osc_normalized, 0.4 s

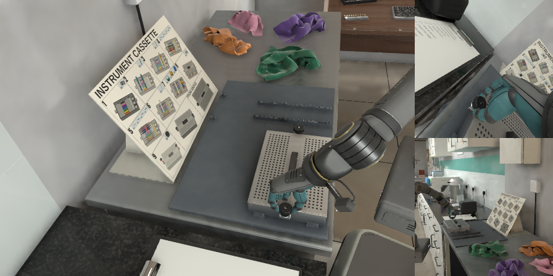R 335 386 63, 0 0 -100, 96 29 0, 12, tips 11 21 104, 15 54 106, 5 38 59. Base. Camera 189 779 642, 48 -57 -67, -82 -56 -11

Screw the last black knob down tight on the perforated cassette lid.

[0.000, 0.000, 0.000, 0.000, 0.000, 0.000, 0.54, -0.004, -0.097, 0.019, -0.011, 0.099, 0.019, 0.000, 0.000, 0.000, 0.000, 0.000, 0.000]
